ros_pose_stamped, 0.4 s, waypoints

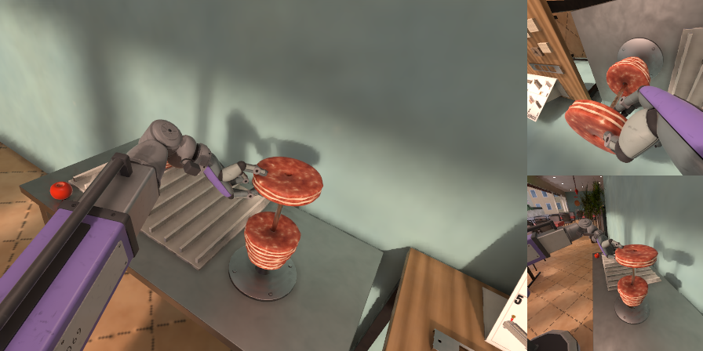R 661 236 333, 87 -47 16, 13 -10 -99, 27, tips 17 33 120, 24 75 123, 6 75 122, -8 29 64, -17 31 56. Base. Camera 229 -139 725, 63 54 -56, 73 -66 17
pose: {position: {x: 0.6613, y: 0.2358, z: 0.3330}, orientation: {x: -0.339, y: 0.551, z: -0.658, w: 0.385}}
gripper: {position: 0.0266}
thumb: {thumb_x: 0.0166, thumb_y: 0.0334, thumb_z: 0.1197}
index: {index_x: 0.0240, index_y: 0.0750, index_z: 0.1232}
middle: {middle_x: 0.0063, middle_y: 0.0750, middle_z: 0.1224}
ring: {ring_x: -0.0077, ring_y: 0.0285, ring_z: 0.0639}
little: {little_x: -0.0169, little_y: 0.0313, little_z: 0.0564}
base: {forward: 0.0000, left: 0.0000, turn_left: 0.000}

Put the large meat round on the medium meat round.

pose: {position: {x: 0.6609, y: 0.2358, z: 0.3092}, orientation: {x: -0.336, y: 0.548, z: -0.661, w: 0.387}}
gripper: {position: 0.0114}
thumb: {thumb_x: 0.0200, thumb_y: 0.0633, thumb_z: 0.1027}
index: {index_x: 0.0216, index_y: 0.0519, index_z: 0.1181}
middle: {middle_x: 0.0057, middle_y: 0.0587, middle_z: 0.1177}
ring: {ring_x: -0.0079, ring_y: 0.0285, ring_z: 0.0630}
little: {little_x: -0.0164, little_y: 0.0309, little_z: 0.0576}
